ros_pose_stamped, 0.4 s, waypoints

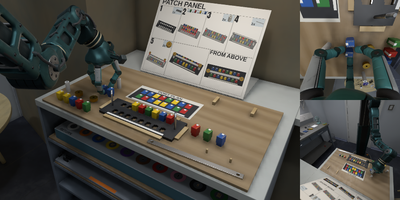R 616 -47 34, 0 0 -100, -53 85 0, 27, tips 0 -24 152, 20 11 152, -16 9 151. Base. Camera -178 -289 464, 86 9 -51, 10 -99 0
pose: {position: {x: 0.6159, y: -0.0472, z: 0.0342}, orientation: {x: 0.277, y: -0.961, z: 0.000, w: 0.000}}
gripper: {position: 0.0271}
thumb: {thumb_x: 0.0000, thumb_y: -0.0237, thumb_z: 0.1515}
index: {index_x: 0.0199, index_y: 0.0115, index_z: 0.1519}
middle: {middle_x: -0.0164, middle_y: 0.0095, middle_z: 0.1508}
base: {forward: 0.0000, left: 0.0000, turn_left: 0.000}

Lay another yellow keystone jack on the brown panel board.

pose: {position: {x: 0.6150, y: -0.0491, z: 0.0529}, orientation: {x: 0.277, y: -0.961, z: 0.000, w: 0.000}}
gripper: {position: 0.0328}
thumb: {thumb_x: 0.0000, thumb_y: -0.0247, thumb_z: 0.1520}
index: {index_x: 0.0214, index_y: 0.0126, index_z: 0.1520}
middle: {middle_x: -0.0209, middle_y: 0.0120, middle_z: 0.1523}
